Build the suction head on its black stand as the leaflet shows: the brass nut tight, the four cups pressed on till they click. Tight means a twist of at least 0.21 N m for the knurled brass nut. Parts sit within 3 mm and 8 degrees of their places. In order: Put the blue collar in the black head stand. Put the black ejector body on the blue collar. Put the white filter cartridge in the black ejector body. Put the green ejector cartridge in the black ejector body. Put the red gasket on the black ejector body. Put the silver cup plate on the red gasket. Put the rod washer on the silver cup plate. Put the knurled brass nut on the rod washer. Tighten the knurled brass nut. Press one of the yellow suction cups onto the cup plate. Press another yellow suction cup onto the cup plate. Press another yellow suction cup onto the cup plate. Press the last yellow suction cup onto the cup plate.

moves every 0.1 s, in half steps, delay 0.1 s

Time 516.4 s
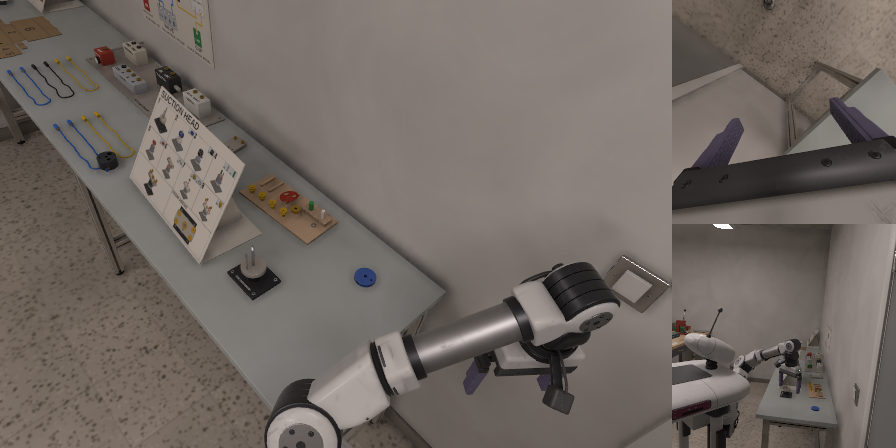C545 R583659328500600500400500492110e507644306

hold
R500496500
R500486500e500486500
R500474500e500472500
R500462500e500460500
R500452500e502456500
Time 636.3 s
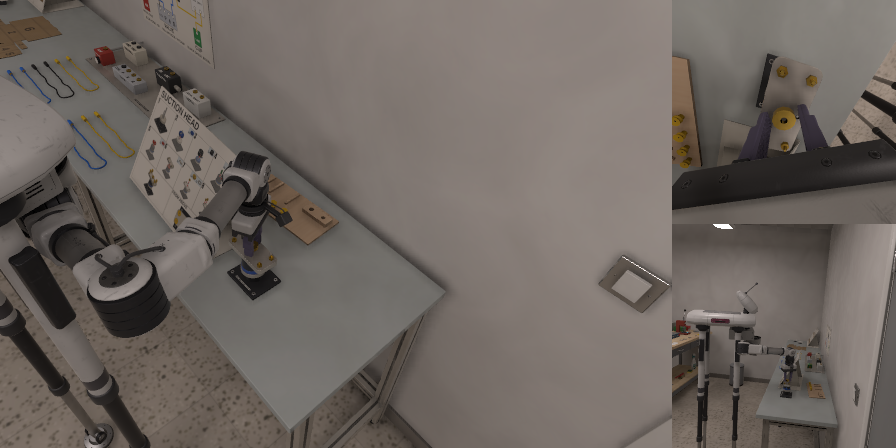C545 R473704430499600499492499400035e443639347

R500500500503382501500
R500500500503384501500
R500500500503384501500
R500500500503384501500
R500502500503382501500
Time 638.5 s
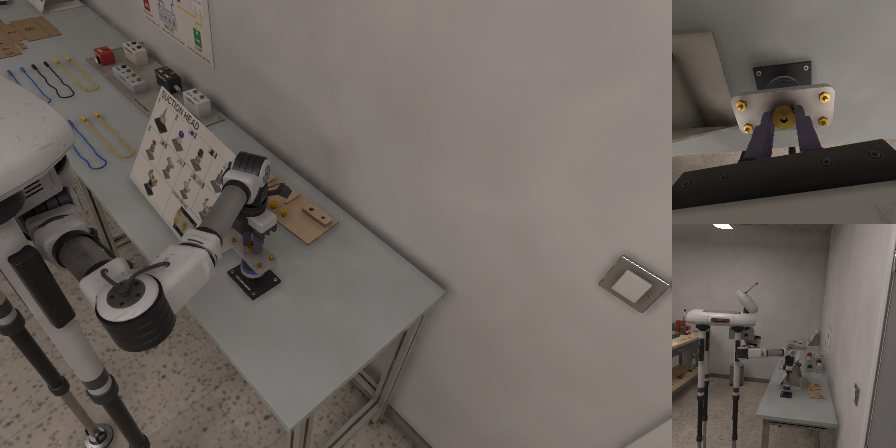C545 R473704430499600500570501428026e444645345

R502500499497620497500
R501500497497620497500
R499500498496618500500e495472504
R500500500496616500500
R500500500496616500500
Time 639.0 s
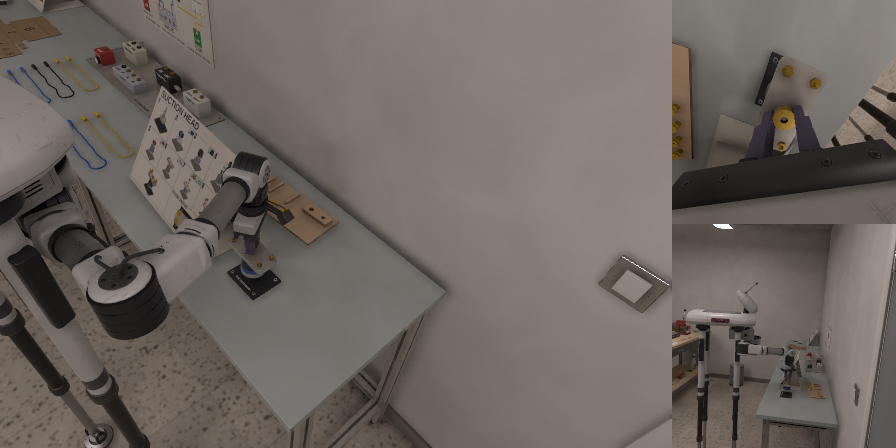C545 R473704430499600500471500404025e442638346

R500500500496616500500e499472509
R500500500496618500500
R500500500498618501500
R500500500498610501500
R502500499498570501500
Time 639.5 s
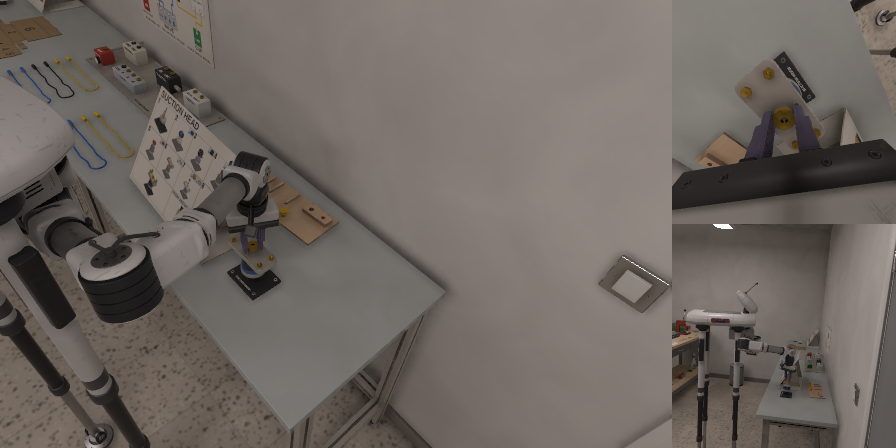C545 R473704430498600500403498478025e441630348

hold
R502500499500504500500
hold
R502500499500500500510
hold
hold
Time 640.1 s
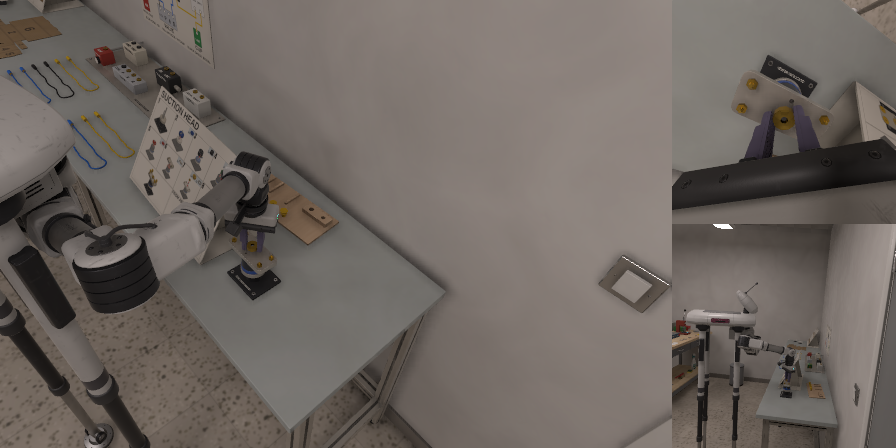C545 R473704430498600500400498509025e440627349

hold
hold
hold
R500500500500492500500
R500500500500452500500
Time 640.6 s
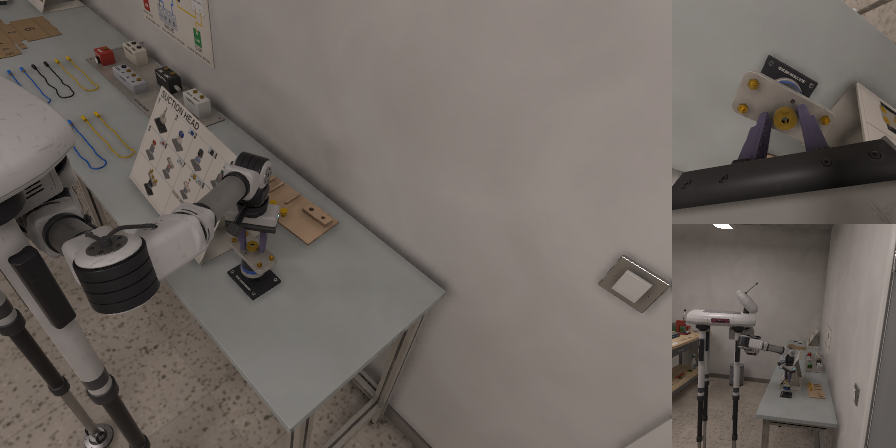C545 R473704430498600500400498509035e440627349

R501500502500410500500
R499500503501388502500
R498500501501384502500e509540490
R499500498503384501500
R500500500503384501500
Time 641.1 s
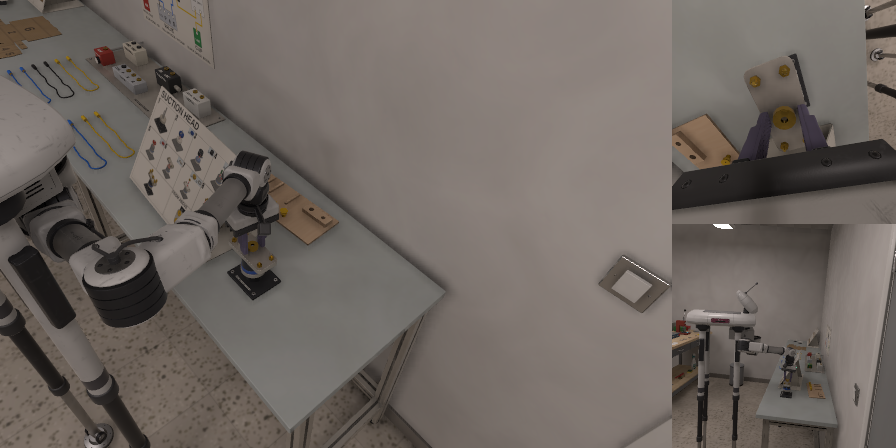C545 R473704430498600499435498424035e442635347

R500500500503382501500
R500500500503382501500
R500500500503384501500
R500502500502384499500
R501502502502384499500
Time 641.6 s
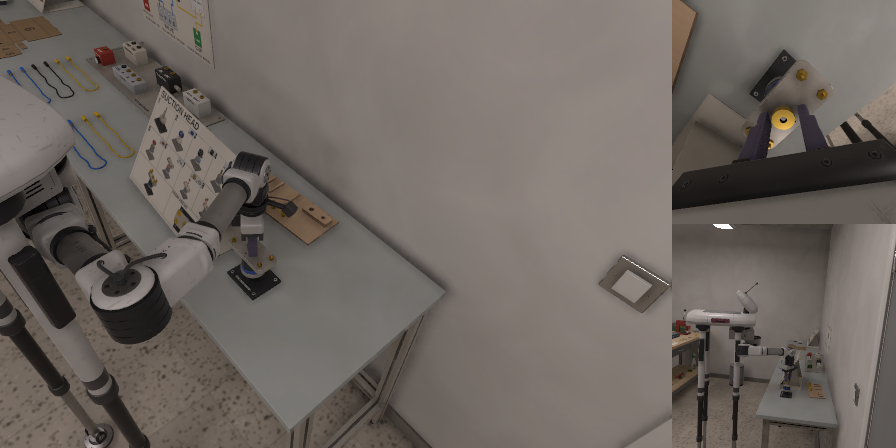C545 R473704430499600500534500406035e443642346

R500500500501384502500
R500500500501382502500e503526497
R500500500503382501500
R500500500503384501500
R500500500503392501465
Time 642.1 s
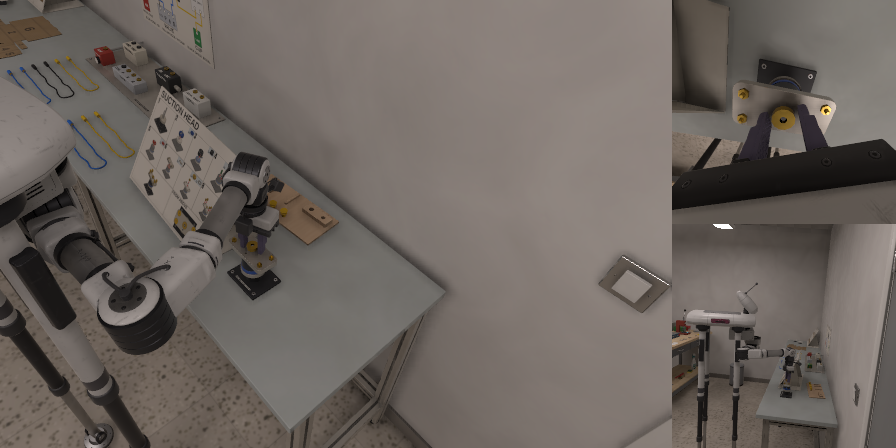C545 R473704430499600500598501482035e444648345

R500500500500430500500
R500500500500472500500
hold
hold
hold
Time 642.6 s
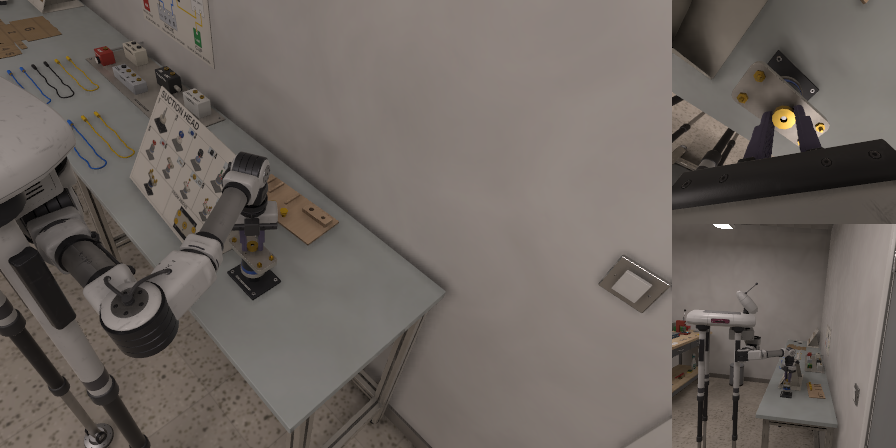C545 R473704430499600500599501514026e444650345

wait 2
R500500500500508500500
R502500499500548500500
R502500499499590498500
R502500499497612499500e498482501
R502500499497616499500
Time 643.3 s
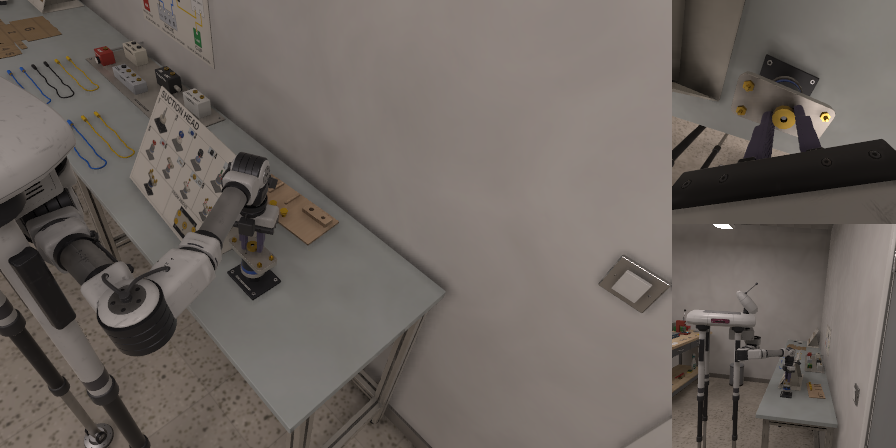C545 R473704430499600500593501462026e444647345

R502500499497618499500
R502500499497618499500
R502500499497618497500e500478506
R502500499497618497500
R502500499497618499500
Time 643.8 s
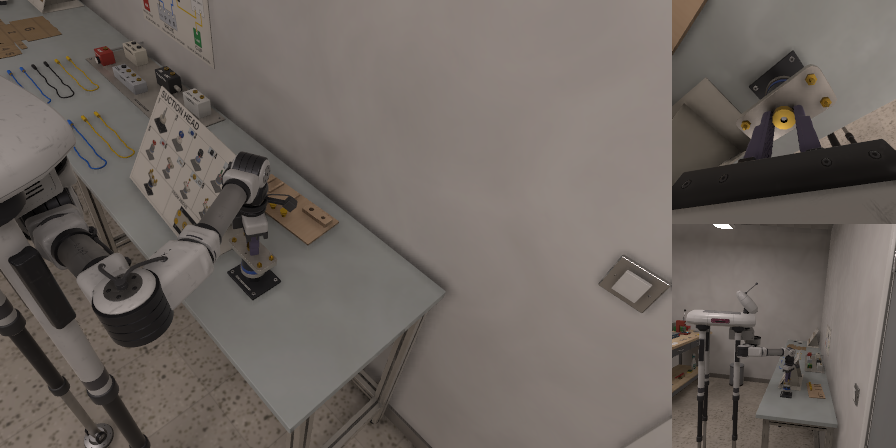C545 R473704430499600500513500401025e443642346

R502500499497616499500
R502500499496616500500
R502500499496618500500
R502500499496618500500
R502500499496618500500
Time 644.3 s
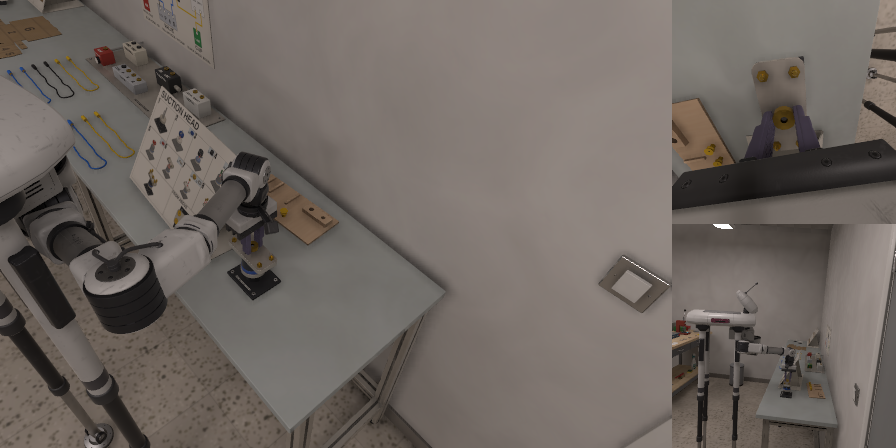C545 R473704430498600500427499432025e442635347

R502500499496616500500e495468510
R502500499497608499500
R502500499498570501500
R502500499498528501500
hold
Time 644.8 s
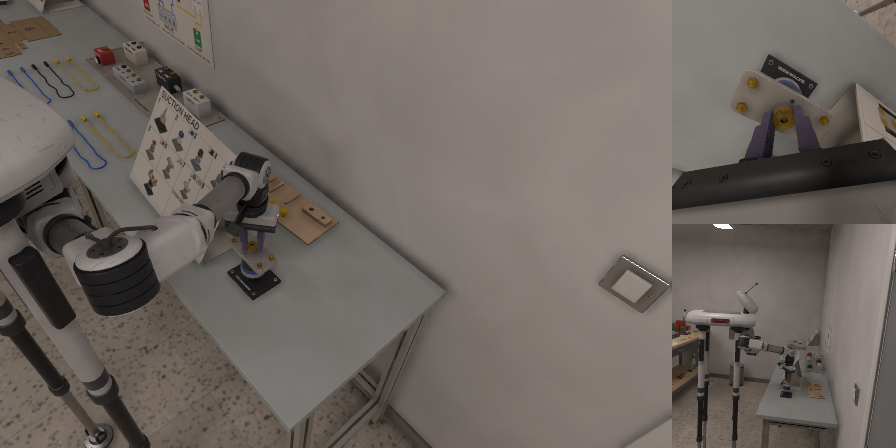C545 R473704430498600500400498508025e440628349

hold
R502500499500500500510
hold
hold
hold
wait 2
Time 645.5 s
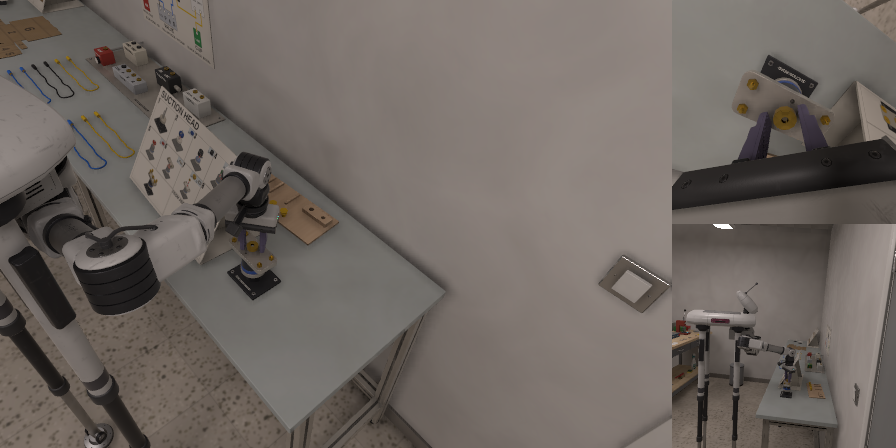C545 R473704430498600500400498510035e440628349

R500500500500492500500
R500500500500452500500
R500500500500410500500
R498500501501388502500
R498500501503384501500e508536493
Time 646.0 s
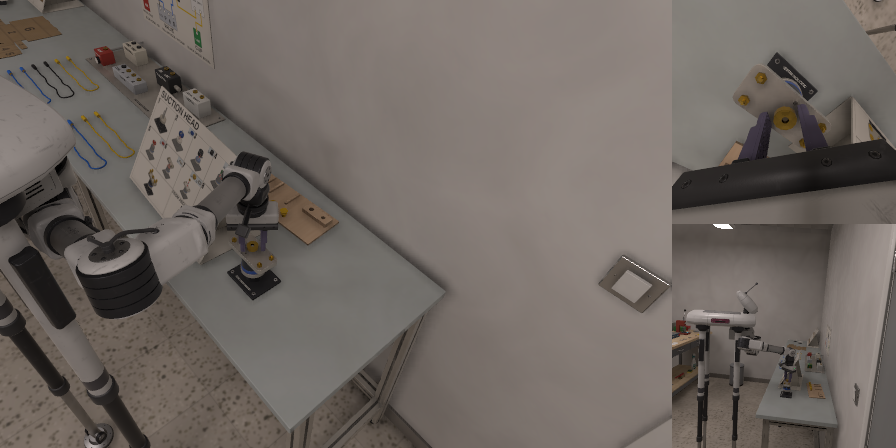C545 R473704430498600499403498477035e441630348

R500500500503382501500
R502500499503382501500
R500502500501384502500
R500502500502384499500
R501500502503382501500e504530494
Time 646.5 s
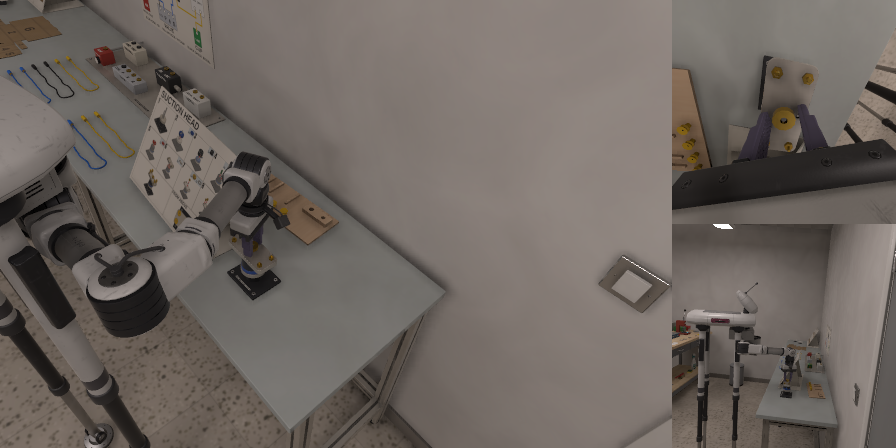C545 R473704430498600499471498404035e443638347

R500500500503382501500
R500500500503384501500
R500500500502384499500
R500500500502384499500
R500500500501382502500e506530500
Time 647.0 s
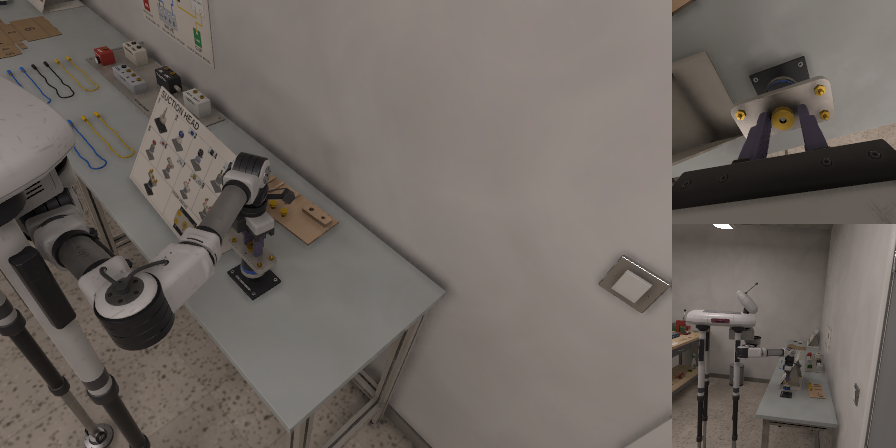C545 R473704430499600500569500428035e443645345

R500500500501382502500
R499500503503392501465
R498500501502430499500
R500500500500472500500
hold
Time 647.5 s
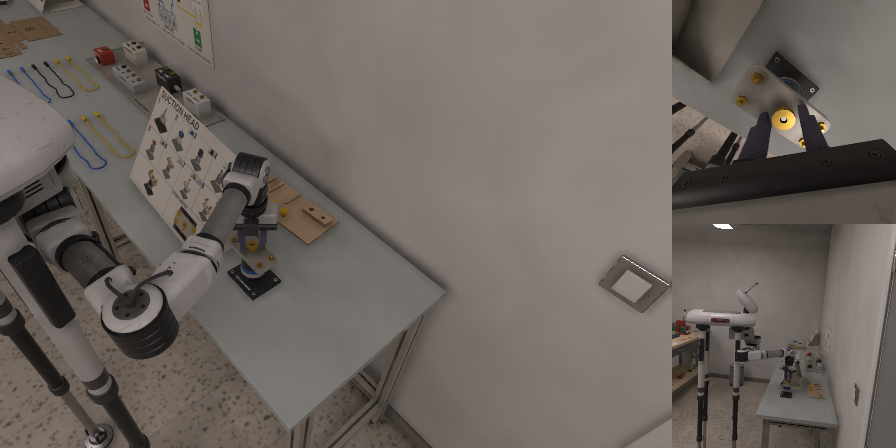C545 R473704430499600500599501514035e444651345

hold
hold
hold
hold
R502500499500508500500
R502500499500548500500
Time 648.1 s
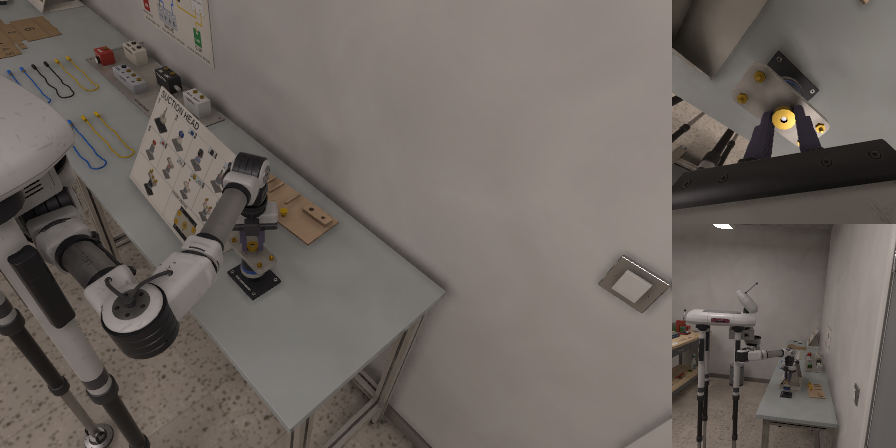C545 R473704430499600500599501514026e444651345

R502500499497590499500
R502500499497612499500
R502500499497618499500
R502500499497620499500
R502500499497618499500
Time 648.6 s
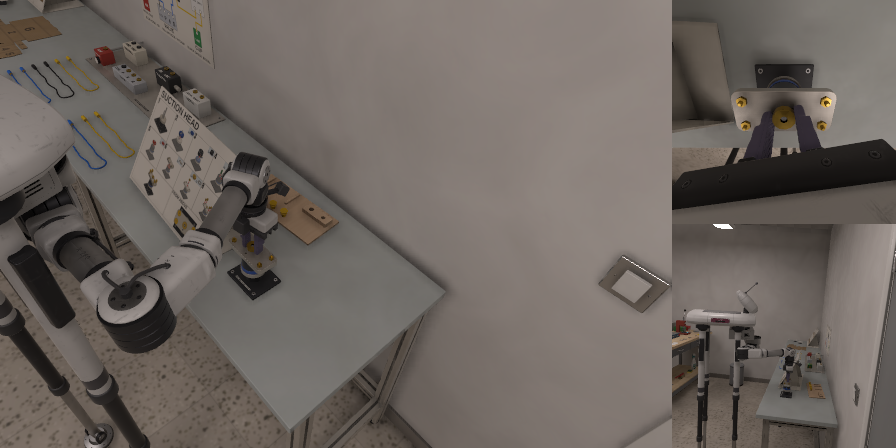C545 R473704430499600500577501436026e444647345

R502500499497618497500
R502500499497620497500e497478503
R502500499497620497500
R502500499497618499500
R499500498497616499500
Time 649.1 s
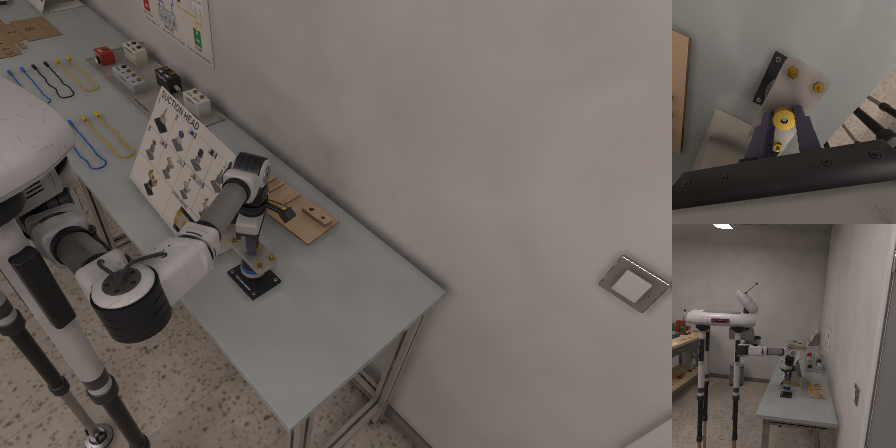C545 R473704430499600500471499404025e443639346

R500500500497616499500
R500500500496616500500
R500500500496618501500
R500500500498618501500e495470510
R500500500498610501500
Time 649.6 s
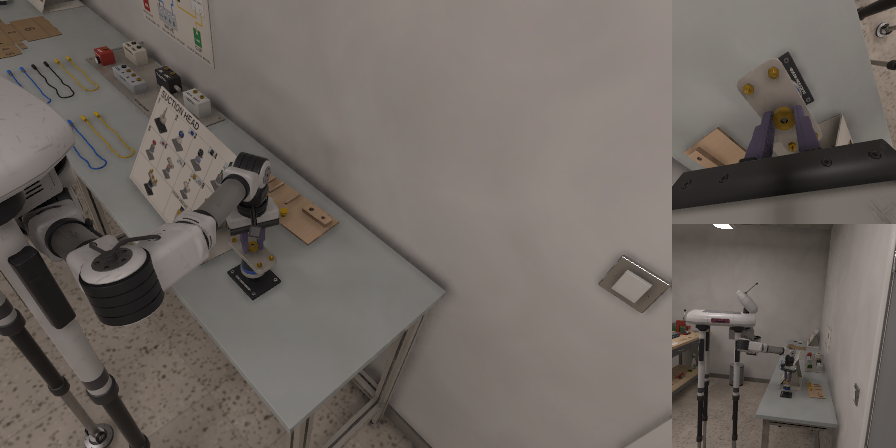C545 R473704430498600500405498468025e441632348

R501500502498570501500
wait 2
R503500501500500500500
hold
R503500501500500500510
hold
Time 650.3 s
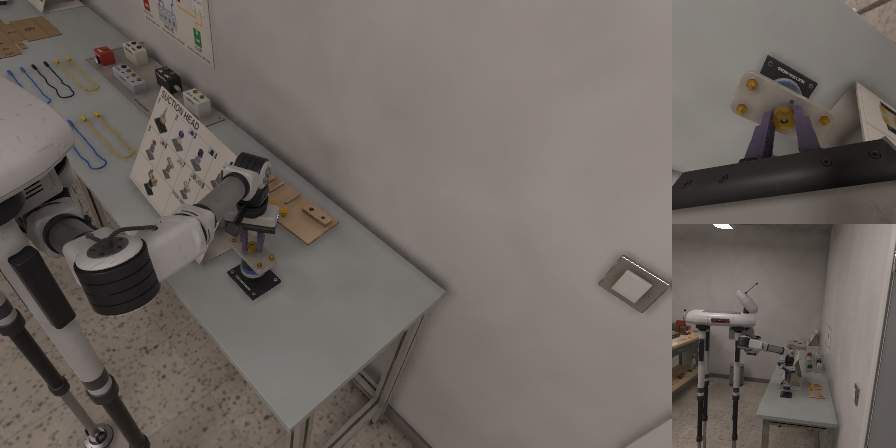C545 R473704430498600500400498510025e440628349

hold
hold
hold
R500500500
R500500500500490500500
R500500500500452500500
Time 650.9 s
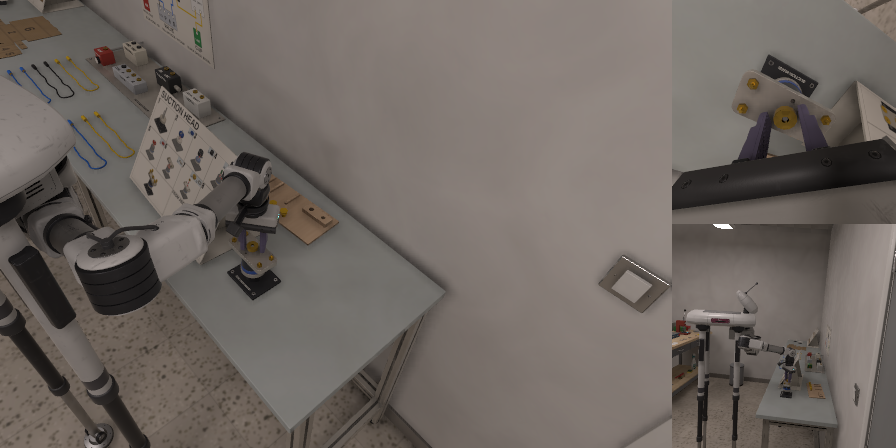C545 R473704430498600500400498509035e441628349

R500500500501410502500e508530493
R498500501501388502500
R500500500503384501500
R500500500502384499500
R500500500503384501500
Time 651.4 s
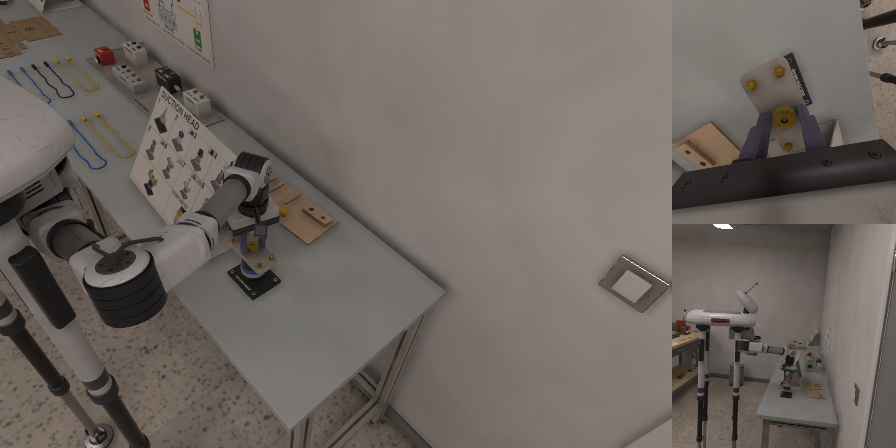C545 R473704430498600499427498431035e442635347

R500500500503382501500e507536497
R500502500503382501500
R500500500502384499500
R500500500502384499500
R500500500501382502500
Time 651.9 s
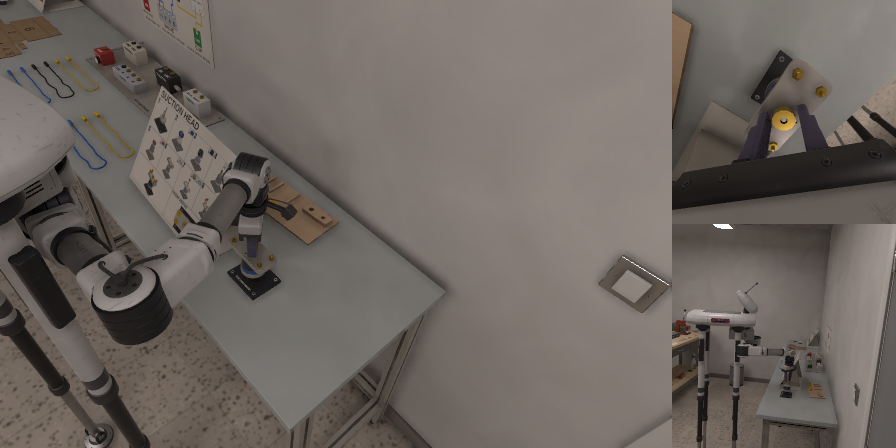C545 R473704430499600499523500403035e443643346

R500500500501382502500
R500500500503384501500
R500500500503384501500
R500500500503384501500
R500500500503390501465e502524499
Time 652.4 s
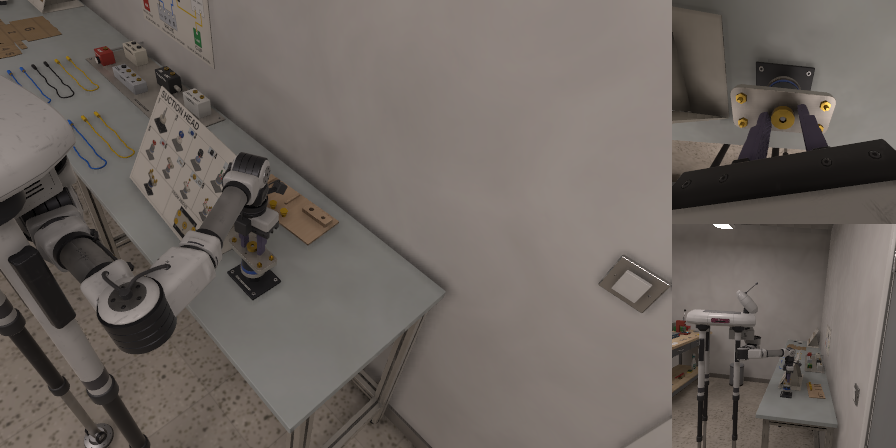C545 R473704430499600500596501472035e444649345

R500500500500430500500
R500500500500472500500
hold
hold
hold
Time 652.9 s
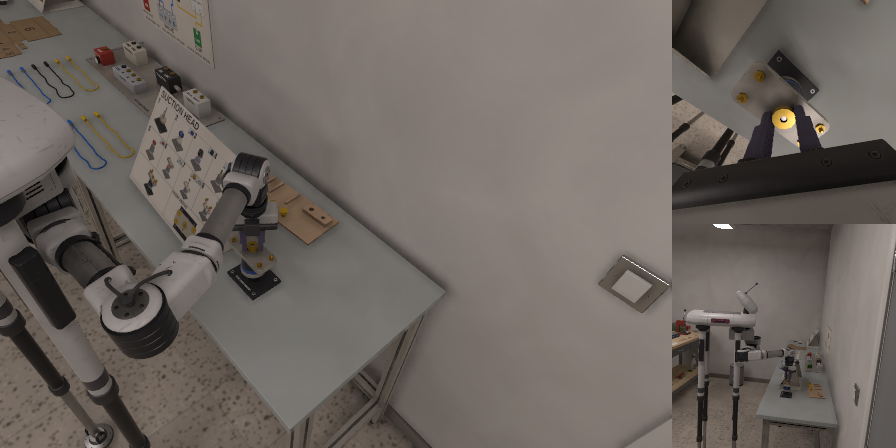C545 R473704430499600500599501515026e444651345

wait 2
R501500502500510500500
R500500500500550500500
R502500499499592498500
R502500499497616499500
R502500499497622499500e499480503
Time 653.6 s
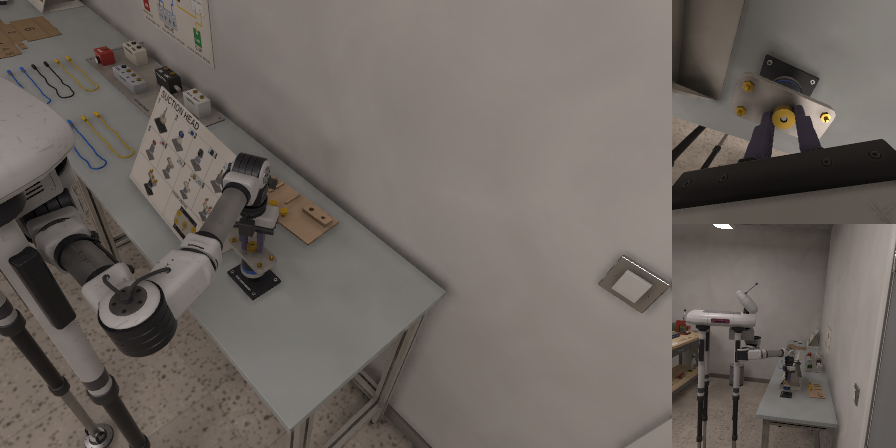C545 R473704430499600500592501461026e444648345

R502500499497622499500
R502500499497622499500
R502500499497622497500
R502500499497622497500
R502500499497620499500e498476505
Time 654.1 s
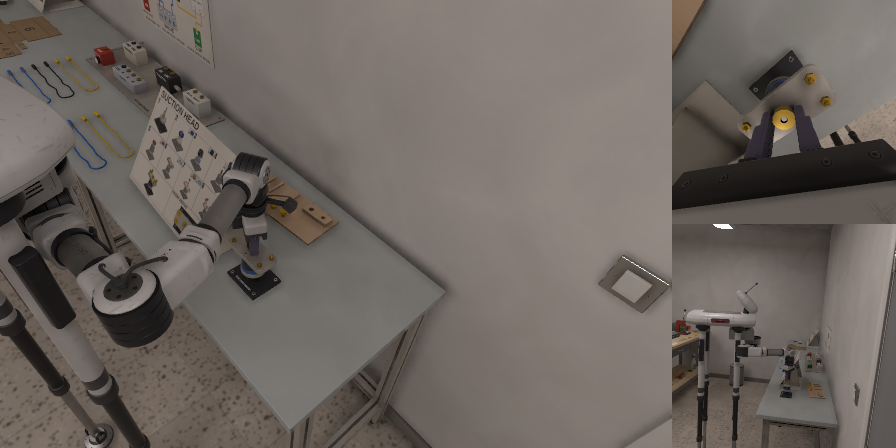C545 R473704431499600500519500402025e443643346

R502500499496620500500
R502500499496620500500
R502500499496622500500
R502500499496622500500e496468506
R502500499496614500500
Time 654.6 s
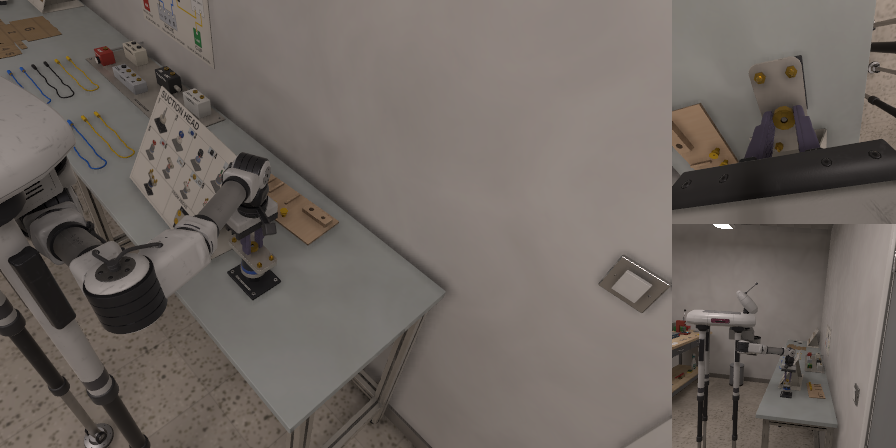C545 R473704430498600500416499446025e442634347

R502500499497572499500
R502500499498530501500
hold
hold
R502500499500502500510
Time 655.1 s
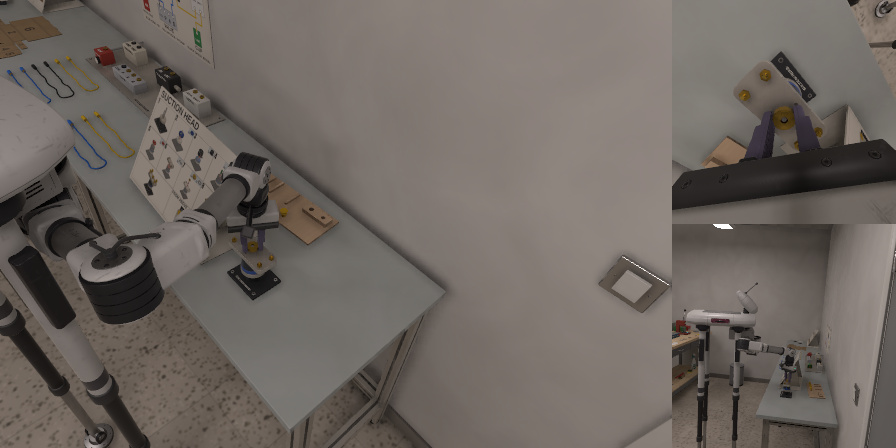C545 R473704430498600499403498474025e441631348

hold
hold
hold
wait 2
R498500501500494500500
R498500501500456500500
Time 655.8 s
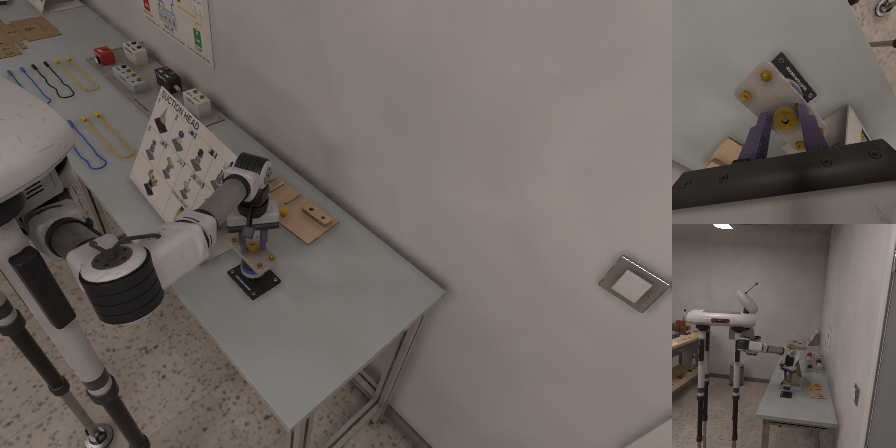C545 R473704430498600499403498475035e441631348

R500500500501414502500
R500500500501390502500
R501500502503386501500e505534491
R500500500503386501500
R500500500503388501500
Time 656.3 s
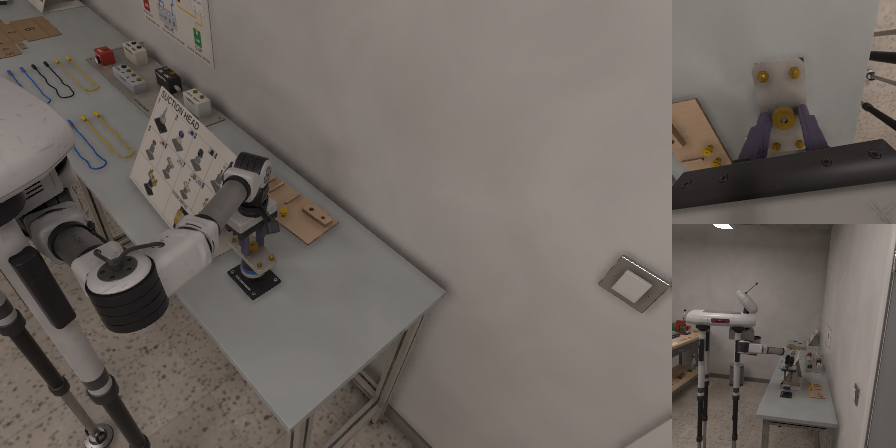C545 R473704430498600499452499412035e443639346

R500500500502388499500
R500502500502386499500
R500500500503386501500
R500500500501394502465
R500500500500432500500
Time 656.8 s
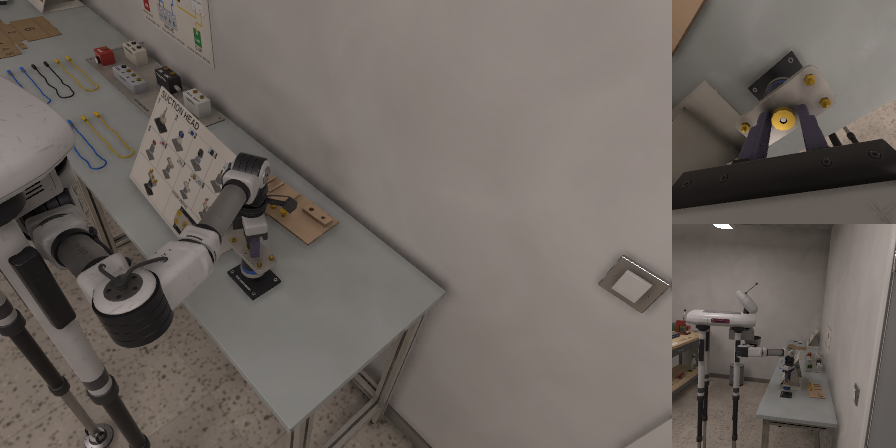C545 R473704430499600500541500409035e443643346

hold
R500500500500496500500
hold
hold
hold
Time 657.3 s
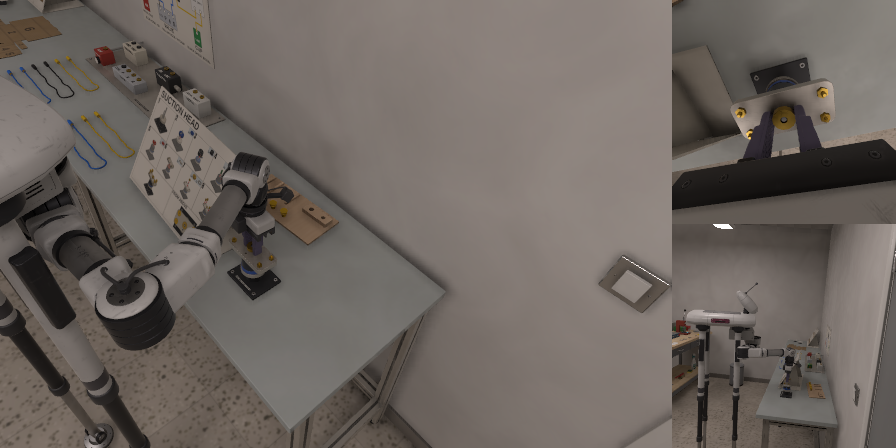C545 R473704430499600499566500425027e444645346

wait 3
R502500499500544500500e500500500
R502500499500588500500
R502500499497610499500
R501500497497602499500
R499500498497566499500
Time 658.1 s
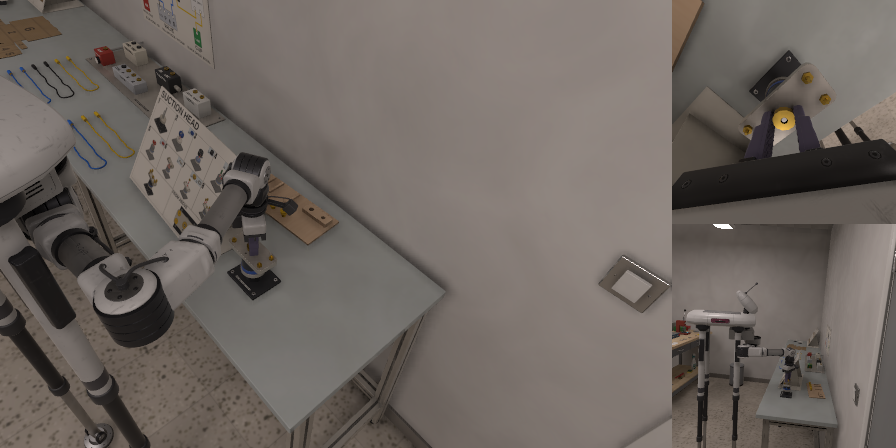C545 R473704431499600499514500401025e443643346

hold
R500500500500508500500
hold
R502500499500512500500
R502500499497548499500
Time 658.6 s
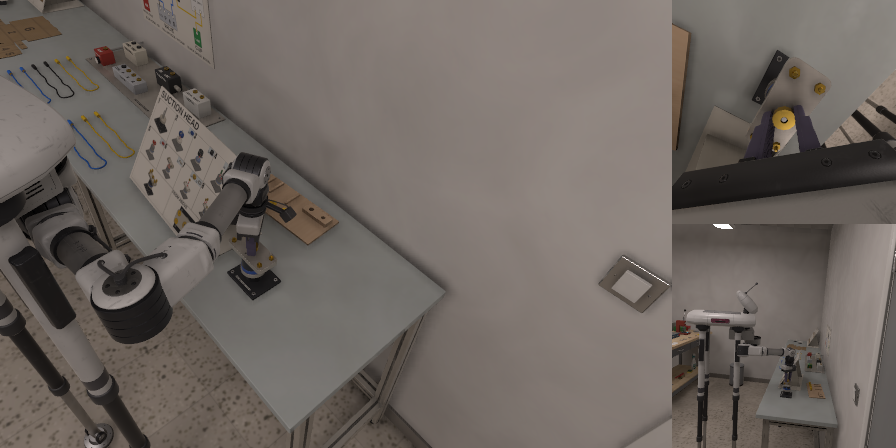C545 R473704430499600500495499400026e443641346

R500500500497586499500
R499500498497606499500e498480505
R500500500497604499500
R500500500498568501500
R500500500500526500500
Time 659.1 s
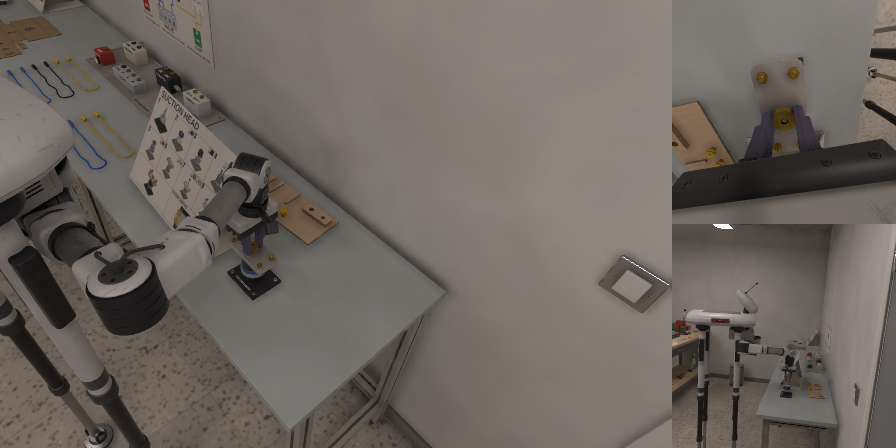C545 R473704430499600499429498430026e442637347

hold
R500500500
R500500500500502500512
hold
R500498500
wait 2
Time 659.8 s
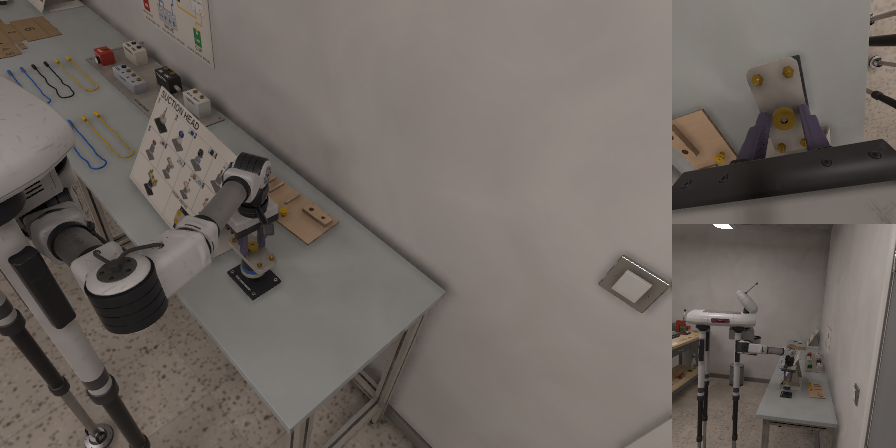C545 R473704430498600499425498434038e442636347

hold
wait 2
R501474502
R504444505500500500494
R510416515
R517402528
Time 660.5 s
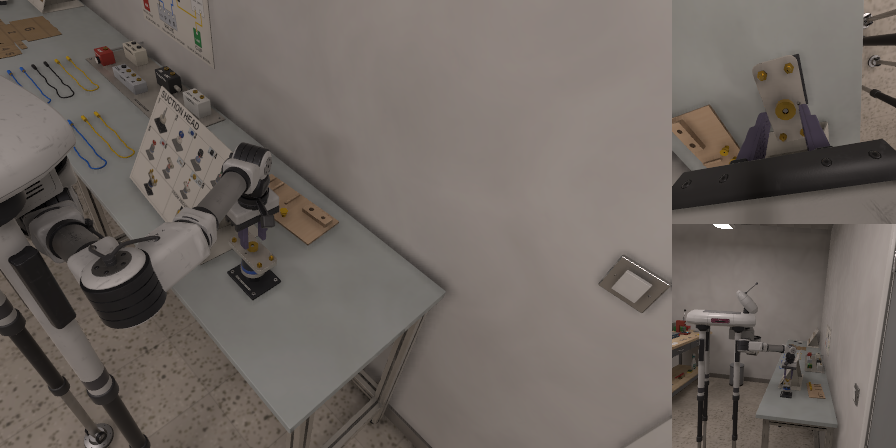C545 R474697431498600499425498434038e442633347

R520398539e518462540
R520402550e534486549
R517412566e543490560
R516426580e542478574
R511446594499500498500e549488586
